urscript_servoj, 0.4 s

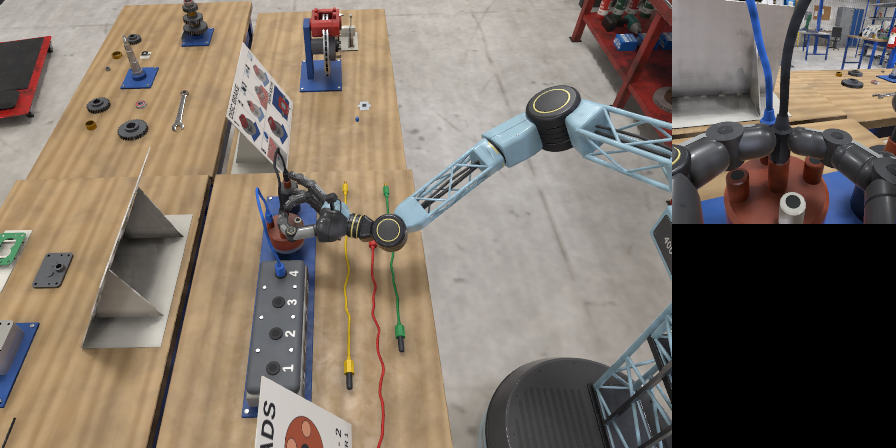R joints 66 105 65 92 -36 -51 29, 932 -298 1003, 97 -26 -2, -26 -97 1, 8, tips 0 -19 158, 30 95 176, 0 13 160, -30 95 176. Torso joints 710. Camera 721 516 1928, 6 -64 -77, -100 -6 -3
servoj([1.1514, 1.8353, 1.1410, 1.6040, -0.6237, -0.8923, 0.5004])
rq_move(242)
set_thumb([0.000, -0.019, 0.158])
set_index([0.030, 0.095, 0.176])
set_middle([0.000, 0.013, 0.160])
set_ring([-0.030, 0.095, 0.176])
set_torso([0.710])

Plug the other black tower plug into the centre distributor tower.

servoj([1.1845, 1.8173, 1.1258, 1.6734, -0.6020, -0.9144, 0.4765])
rq_move(234)
set_thumb([0.000, -0.022, 0.158])
set_middle([0.000, 0.016, 0.160])
